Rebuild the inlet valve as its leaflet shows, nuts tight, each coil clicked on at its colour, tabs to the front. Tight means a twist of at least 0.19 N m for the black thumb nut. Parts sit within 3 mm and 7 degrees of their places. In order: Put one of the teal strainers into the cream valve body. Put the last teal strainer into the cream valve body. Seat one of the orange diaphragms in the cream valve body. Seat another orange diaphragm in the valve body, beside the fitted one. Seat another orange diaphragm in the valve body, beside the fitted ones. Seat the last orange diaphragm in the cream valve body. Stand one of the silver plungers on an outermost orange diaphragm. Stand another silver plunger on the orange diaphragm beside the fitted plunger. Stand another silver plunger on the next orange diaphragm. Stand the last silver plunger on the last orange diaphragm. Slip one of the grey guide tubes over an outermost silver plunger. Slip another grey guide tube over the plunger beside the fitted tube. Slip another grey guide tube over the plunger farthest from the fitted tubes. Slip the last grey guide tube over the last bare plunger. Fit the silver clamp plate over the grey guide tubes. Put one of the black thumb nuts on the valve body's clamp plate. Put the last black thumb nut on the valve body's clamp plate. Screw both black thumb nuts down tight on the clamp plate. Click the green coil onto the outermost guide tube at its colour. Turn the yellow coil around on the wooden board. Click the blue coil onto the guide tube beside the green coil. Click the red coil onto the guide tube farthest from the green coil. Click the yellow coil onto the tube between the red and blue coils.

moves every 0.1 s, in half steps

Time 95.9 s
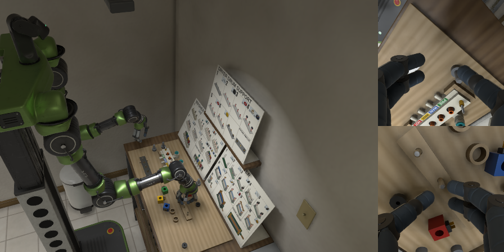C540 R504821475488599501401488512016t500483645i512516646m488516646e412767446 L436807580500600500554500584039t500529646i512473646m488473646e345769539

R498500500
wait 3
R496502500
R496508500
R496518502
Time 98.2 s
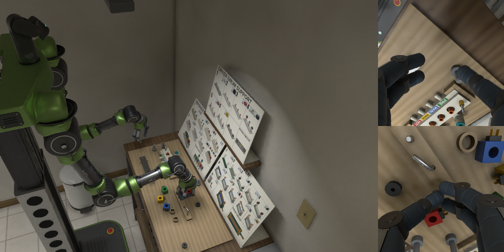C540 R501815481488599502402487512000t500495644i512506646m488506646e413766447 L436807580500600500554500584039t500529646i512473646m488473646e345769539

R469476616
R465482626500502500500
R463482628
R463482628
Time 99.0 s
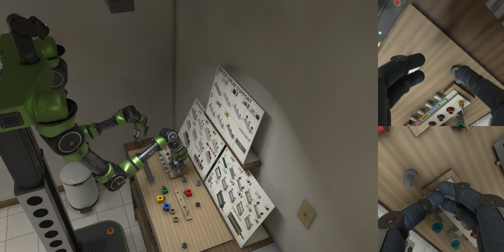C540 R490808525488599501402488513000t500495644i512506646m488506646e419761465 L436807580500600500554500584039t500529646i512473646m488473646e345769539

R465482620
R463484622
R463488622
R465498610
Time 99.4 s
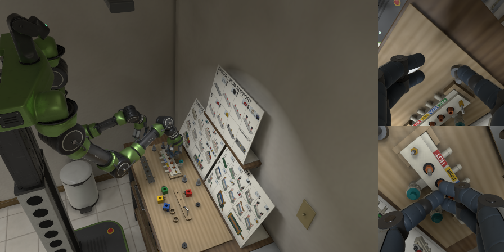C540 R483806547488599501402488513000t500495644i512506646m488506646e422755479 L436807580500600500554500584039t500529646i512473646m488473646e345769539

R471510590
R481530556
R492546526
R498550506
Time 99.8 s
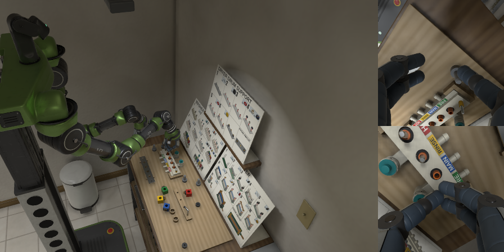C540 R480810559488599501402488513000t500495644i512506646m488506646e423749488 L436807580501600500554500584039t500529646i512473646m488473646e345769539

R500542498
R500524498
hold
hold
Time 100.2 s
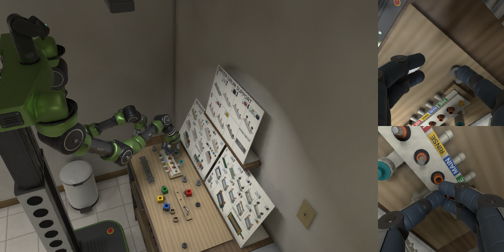C540 R480816560488599501402488513000t500495644i512506646m488506646e423748488 L436807580500600500554500584039t500529646i512473646m488473646e345769539

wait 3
R500500496
hold
hold
R498498496
hold
hold
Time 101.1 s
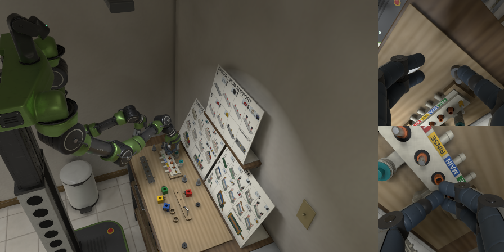C540 R480816559488599502402488513000t500495644i512506646m488506646e423749488 L436807580500600500554500584039t500529646i512473646m488473646e345769539

hold
R500498498502500504500
R502498498504500508500
R504498498506500512500
R504498498506500512500
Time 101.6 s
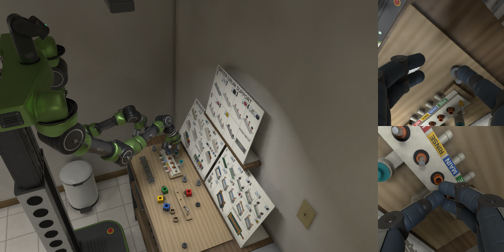C540 R480816559484599503402483512000t500495644i512506646m488506646e425748488 L436807580501600500554500584039t500529646i512473646m488473646e345769539

R502500498
hold
R498502498
R498504500
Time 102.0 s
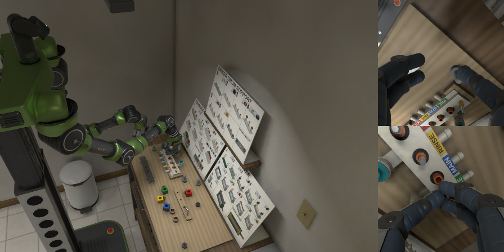C540 R480817559480598505403480512000t500495644i512506646m488506646e426748488 L436807580500600500554500584039t500529646i512473646m488473646e345769539

R500506500
hold
R500502498
hold
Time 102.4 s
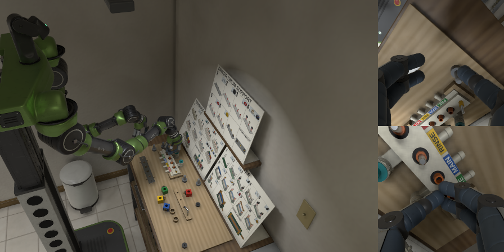C540 R481818560480598505403480512000t500495644i512506646m488506646e426747488 L436807580500600500554500584039t500529646i512473646m488473646e345769539

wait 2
R498494496
R498490496
hold
R500496498502500500500
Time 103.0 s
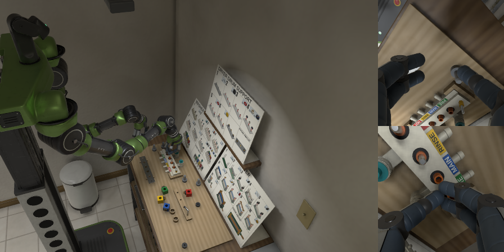C540 R480817560481598505403480512000t500495644i512506646m488506646e426747488 L436807580500600500554500584039t500529646i512473646m488473646e345769539

R498502498
R498504498
R498504498
R498504498
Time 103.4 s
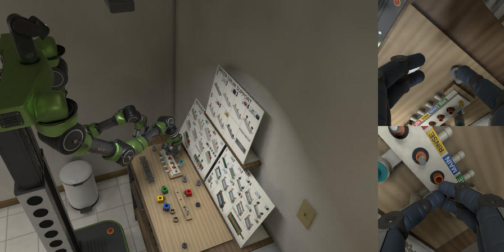C540 R480817560480598506403480512000t500495644i512506646m488506646e426748488 L436807580500600500554500584039t500529646i512473646m488473646e345769539

R500502498
hold
hold
hold
R498494498
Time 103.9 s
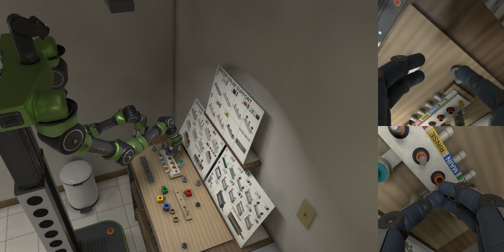C540 R481818560480598506403480512000t500495644i512506646m488506646e426747488 L436807580500600500554500584039t500529646i512473646m488473646e345769539

R498492498
R498492498
hold
hold
hold
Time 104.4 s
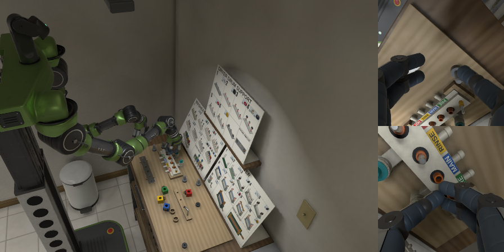C540 R481817560480598506403480512000t500495644i512506646m488506646e426747488 L436807580500600500554500584039t500529646i512473646m488473646e345769539

R500500498508500502500
R500500498512500502500
R500500498512500502500
hold
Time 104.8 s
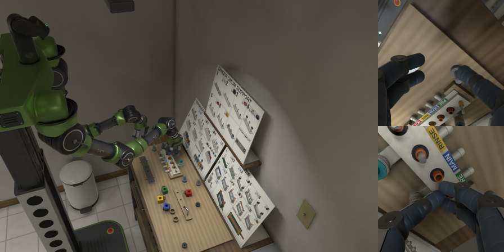C540 R481817560479597511403478511000t500495644i512506646m488506646e426749486 L436807580500600500554500584039t500529646i512473646m488473646e345769539

R498502498
R498504498
R498506498
R498504498
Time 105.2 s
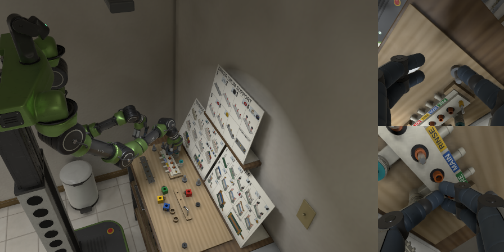C540 R481818560479597512403478511000t500495644i512506646m488506646e426749485 L436807580500600500554500584039t500529646i512473646m488473646e345769539

hold
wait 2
R500496496
R500492496
R498492498
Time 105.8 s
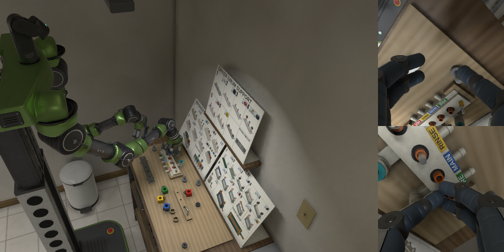C540 R481818560479597512403478511000t500495644i512506646m488506646e426749485 L436807580500600500554500584039t500529646i512473646m488473646e345769539

R498496498
R498500500502500500500
R500502498
R500504498
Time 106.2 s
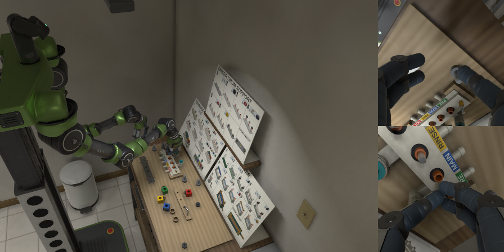C540 R481818560479597512403478511000t500495644i512506646m488506646e425749485 L436807580500600500554500584039t500529646i512473646m488473646e345769539

R498504498
hold
hold
hold
R500494498
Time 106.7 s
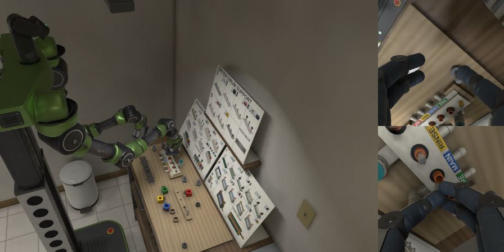C540 R481819560479597512403478511000t500495644i512506646m488506646e425749485 L436807580500600500554500584039t500529646i512473646m488473646e345769539

R500490498
R500490498
hold
hold
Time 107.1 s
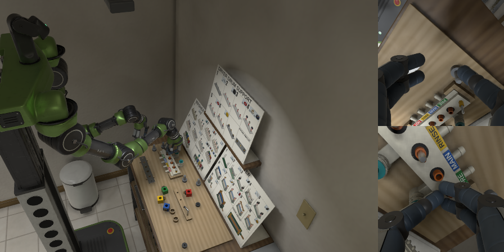C540 R481817560479597512403478511000t500495644i512506646m488506646e425749485 L436807580500600500554500584039t500529646i512473646m488473646e345769539

hold
R500498496504500502500
R500498496508500502500
R500500496510500504500
R500500498510500504500
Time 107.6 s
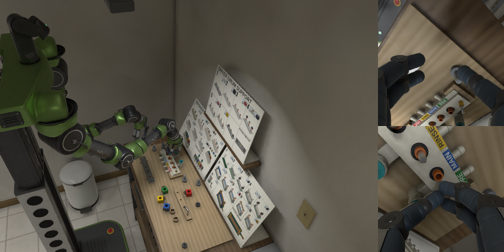C540 R481818560478596516403476510000t500495644i512506646m488506646e425750484 L436807580500600500554500584039t500529646i512473646m488473646e345769539

hold
hold
R498502498502500500500
R498506498
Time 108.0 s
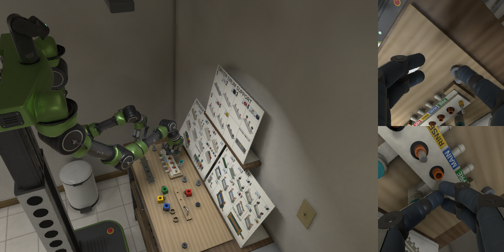C540 R481818560477595518404475509000t500495644i512506646m488506646e425751483 L436807580500600500554500584039t500529646i512473646m488473646e345769539

hold
hold
hold
R500486494
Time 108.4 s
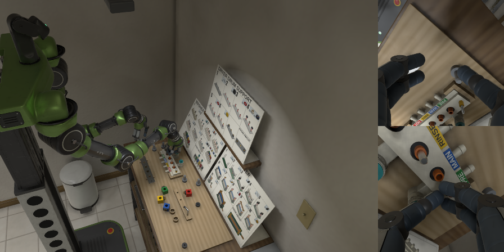C540 R481819560477595519404475509000t500495644i512506646m488506646e425751483 L436807580500600500554500584039t500529646i512473646m488473646e345769539

R502474484
R509466456498500498500t500498500i500501500m500502500
R517466424496500498500t500492501i500506500m500506501
R525474394494500496500t500489501i500509500m500509501
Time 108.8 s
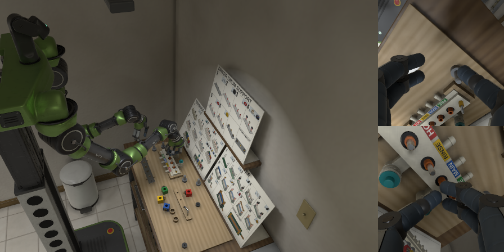C540 R483813552478596517403476509002t500490645i512509646m488510646e424754478 L436807580501600499554500584039t500529646i512473646m488473646e345769539

R531482378492500496500i500509501
R532490370492500496500
R530494370492500496500t500498500i500503500
R530498370492500496500i500501500
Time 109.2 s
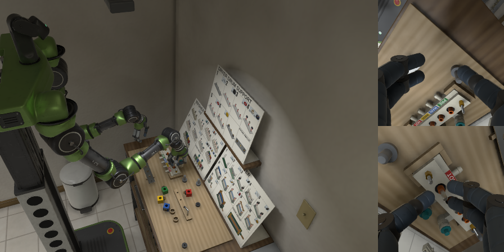C540 R489811529480597513403479510015t500484645i512516647m488515647e421760466 L436807580500600500554500584039t500529646i512473646m488473646e345769539

R530500370492500494500t500499500
R532498370492500494500
R534496370490500494500
R533496372490500496500
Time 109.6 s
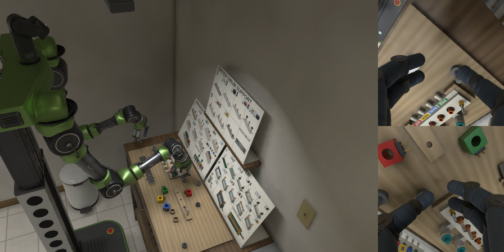C540 R495811507484598509402483511016t500483645i512516647m488516647e417764456 L436807580501600500554500584039t500529646i512473646m488473646e345769539

R531500372490500496500
R530506370492500496500
R529510372492500494500
R527520386492500494500
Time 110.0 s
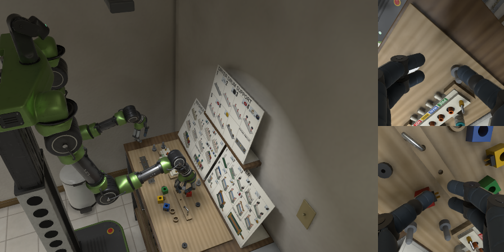C540 R501812487486599505402485512016t500483645i512516647m488516647e414766449 L436807580500600500554500584039t500529646i512473646m488473646e345769539

R523528404
R515534438
R506532468496500498500
R500522490
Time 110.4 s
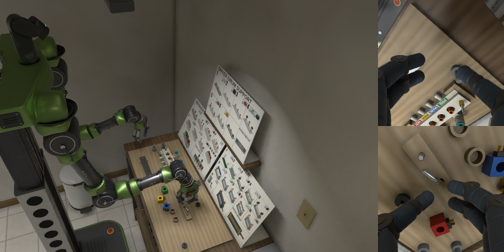C540 R504818473488599502402487512016t500483645i512516647m488516647e413767445 L436807580500600500554500584039t500529646i512473646m488473646e345769539

hold
hold
hold
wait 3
R498500502
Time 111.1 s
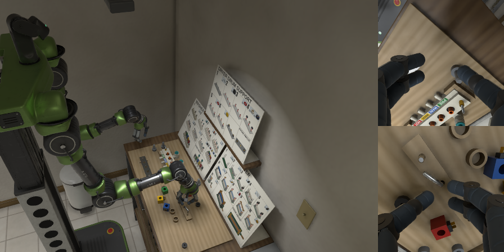C540 R504819473488599501402488513016t500483645i512516647m488516647e412767445 L436807580500600500554500584039t500529646i512473646m488473646e345769539

hold
hold
hold
R502496492500502500500
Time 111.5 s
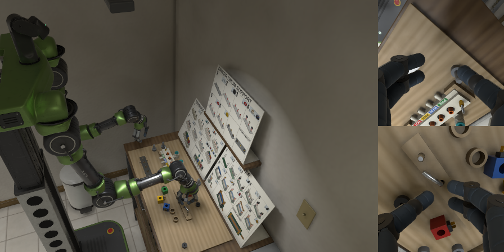C540 R504819474488599501402488513016t500483645i512516647m488516647e412767445 L436807580500600500554500584039t500529646i512473646m488473646e345769539

R506492482500504500500
R512490466500510500500
R515488456502514500500
R515494454500514500500
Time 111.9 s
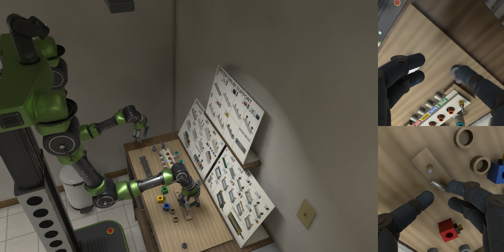C540 R506818468488599503403488519016t500483645i512516647m488516647e413766445 L436807580500600500554500584039t500529646i512473646m488473646e345769539

R510500460500510500500
R506510476500506500500
R502516488
hold
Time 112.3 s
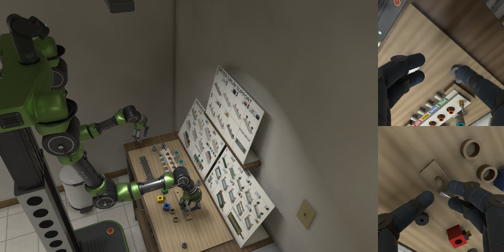C540 R508820464488599503403487522016t500483645i512516647m488516647e414766444 L436807580500600500554500584039t500529646i512473646m488473646e345769539

R498506500
hold
hold
hold
R498504500
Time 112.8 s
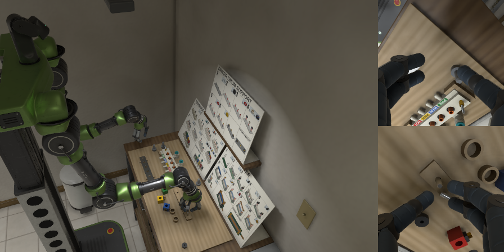C540 R508820464488599503403488522016t500483645i512516647m488516647e414766444 L436807580500600500554500584039t500529646i512473646m488473646e345769539

R498512500
R500520500
R500526500498500498500t500504500i500495500m500495500
R500524500
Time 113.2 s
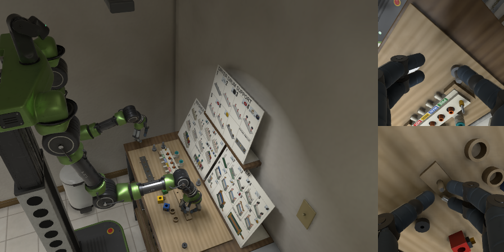C540 R508824464488599502403488522012t500485645i512514647m488514647e414766444 L436807580500600500554500584039t500529646i512473646m488473646e345769539

R498518500t500505500i500495500m500494500
R498508500t500505500i500494500m500494500
Rt500505500i500494500m500494500
R498500500t500505500i500494500m500494500
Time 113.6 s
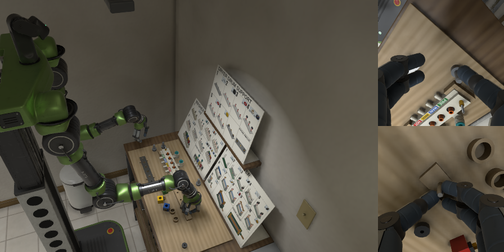C540 R508826464489599502403488522001t500490646i512509647m488507647e414766444 L436807580500600500554500584039t500529646i512473646m488473646e345769539

Rt500501499i500498499m500499499
Rt500502499i500496498m500499499
hold
Rt500504498i500495498m500497499
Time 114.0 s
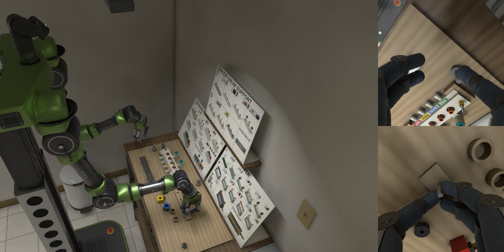C540 R508826464489599502403488522000t500490645i512508647m488505646e414766444 L436807580500600500554500584039t500529646i512473646m488473646e345769539

Rt500504499
hold
R498496500
R498488500
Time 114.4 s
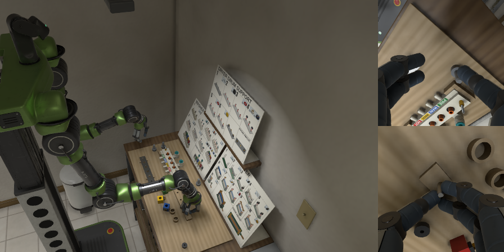C540 R508826464489599502403488522000t500491645i512509647m488503645e414766444 L436807580500600500554500584039t500529646i512473646m488473646e345769539

R498474500
R496456504
R494444512
R488446538
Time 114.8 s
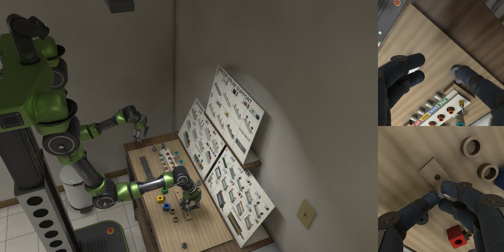C540 R507818465489599502403489522000t500491645i512509647m488503645e414766444 L436807580500600500554500584039t500529646i512473646m488473646e345769539

R479456568
R473468596
R469476614
R465482620
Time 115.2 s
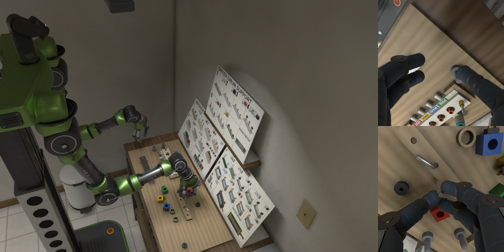C540 R504813479489599502403489522000t500491645i512509647m488503645e414766448 L436807580500600500554500584039t500529646i512473646m488473646e345769539

R461484622
R461484622502500502500
R461482624
R461484626
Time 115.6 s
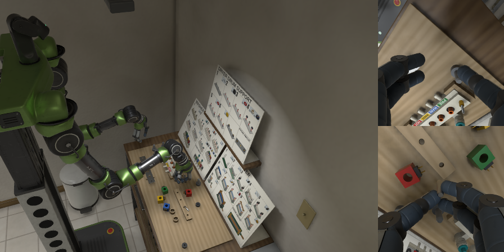C540 R496810504488599502403488522000t500491645i512509647m488503645e416764455 L436807580500600500554500584039t500529646i512473646m488473646e345769539

R461482628
R461482626
R461482624
R461484624
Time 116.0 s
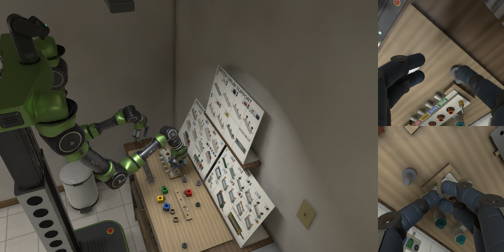C540 R489807527488599502403488522000t500491645i512509647m488503645e419761466 L436807580500600500554500584039t500529646i512473646m488473646e345769539

R463486624
R465486624
R465488622
R469496610
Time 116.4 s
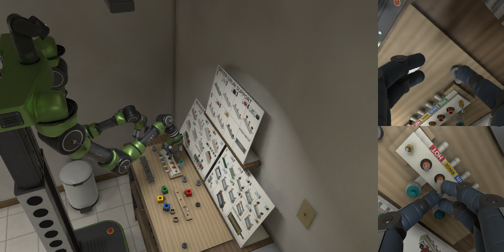C540 R483806549488599502403488522000t500491645i512509647m488503645e422754479 L436807580500600500554500584039t500529646i512473646m488473646e345769539

R473510592
R481532560
R488548530
R494550506
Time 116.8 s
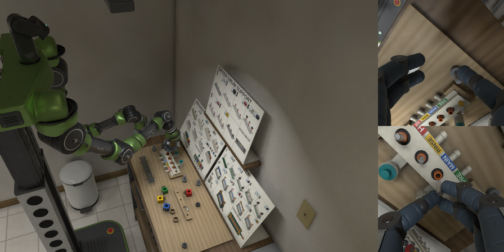C540 R480812559488599502403488522000t500491645i512508647m488503645e424748489 L436807580500600500554500584039t500529646i512473646m488473646e345769539

R498540498
R498524496
hold
hold
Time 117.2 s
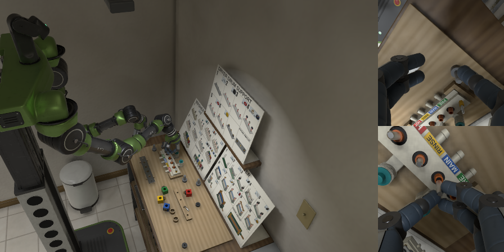C540 R480816559488599502403488522000t500491645i512508647m488503645e424747489 L436807580500600500554500584039t500529646i512473646m488473646e345769539

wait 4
R500498496
hold
hold
hold
R496500498498500496500
R494500498496500494500
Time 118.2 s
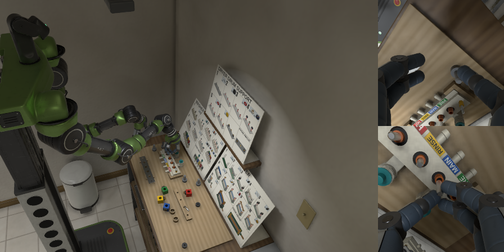C540 R480816559488599502403488522000t500491645i512508647m488503645e424748489 L436807580500600500554500584039t500529646i512473646m488473646e345769539

R492500498494500492500
R494498500494500492500
R496500498
R498500498
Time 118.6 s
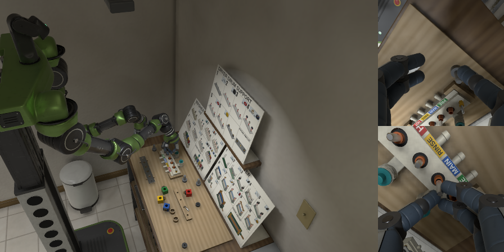C540 R479816559493600499403493522000t500491645i512508647m488503645e423747490 L436807580501600500554500584039t500529646i512473646m488473646e345769539

R498502498
R498504498
R498504498
R500504498
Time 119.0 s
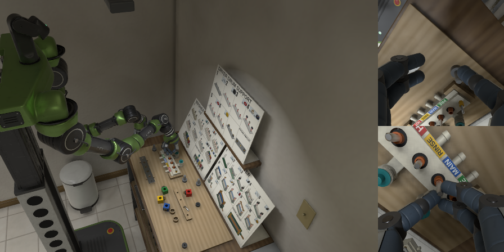C540 R479817559493600499403494522000t500491645i512508647m488503645e423747490 L436807580500600500554500584039t500529646i512473646m488473646e345769539

hold
hold
hold
R498504496
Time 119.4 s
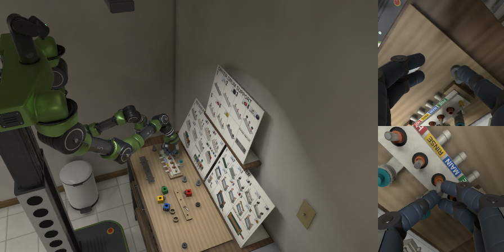C540 R479818559493600499403494522000t500491645i512508647m488503645e423747490 L436807580500600500554500584039t500529646i512473646m488473646e345769539

R498508496
R498512496
R498510496
hold
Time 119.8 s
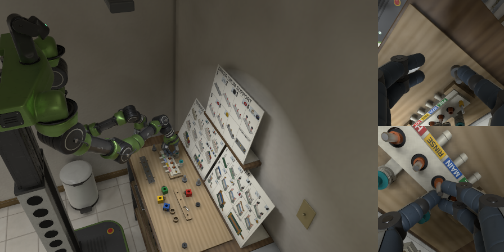C540 R479820559493600499403494523000t500491645i512508647m488503645e423747490 L436807580500600500554500584039t500529646i512473646m488473646e345769539

Rt500502499i500496499
Rt500501500i500499500
Rt500499500i500501500m500501500
Rt500498500i500502500m500503500
